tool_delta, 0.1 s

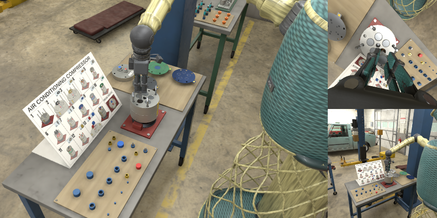R -43 773 934, 0 100 -1, 2 -1 -100, 22. Camera 991, 5 69 72, 100 -7 0

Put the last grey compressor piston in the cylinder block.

R499499510500500500478
